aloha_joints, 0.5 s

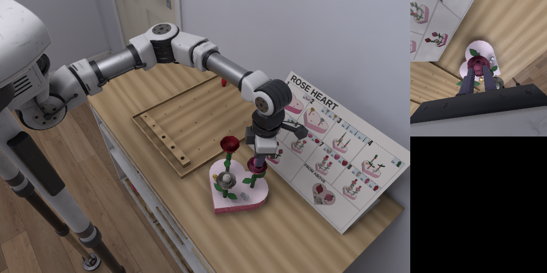R joints 18 96 87 89 84 93 -49, 495 -497 191, 0 0 -100, -86 -52 0, 20. Torso joints 690. Base. Camera 3 -637 858, 55 35 -76, 54 -84 0
[0.315, 1.672, 1.512, 1.557, 1.472, 1.632, -0.848, 0.18, 0.690, 0.000, 0.000, 0.000]

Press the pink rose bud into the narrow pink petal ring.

[0.316, 1.655, 1.530, 1.559, 1.488, 1.615, -0.850, 0.00, 0.690, 0.000, 0.000, 0.000]
